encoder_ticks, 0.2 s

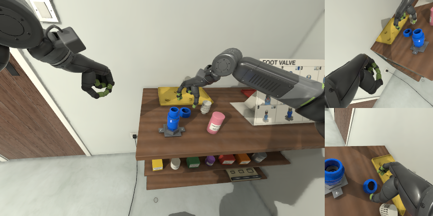R joints 123 46 -92 88 95 -65 12, 626 -190 927, 0 0 -100, 85 53 0, 71, tips 15 4 124, 24 90 125, 7 90 126, -10 40 66, -22 39 60. L joints 113 38 -57 99 82 -94 30, 549 130 1014, 0 0 -100, -87 50 0, 0, tips 17 -40 106, 19 -51 107, 7 -44 67, -10 -42 59, -21 -41 54. Torso joints 123. Base. Head -8 22. Camera 222 -13 1205, 79 -12 -61, -13 -99 3
3448,2573,1007,3051,3127,1304,2187,71,15,4,124,24,90,125,7,90,126,-10,40,66,-22,39,60,3330,2480,1397,3173,2983,975,2384,0,17,-40,106,19,-51,107,7,-44,67,-10,-42,59,-21,-41,54,123,0,0,2048,1962,2300

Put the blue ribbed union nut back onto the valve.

3440,2578,985,3055,3109,1333,2201,72,15,3,124,24,90,125,6,90,126,-10,40,66,-21,39,60,3330,2480,1397,3173,2983,975,2384,0,17,-43,104,19,-48,106,7,-44,67,-10,-41,60,-21,-40,54,124,0,0,2048,1962,2300
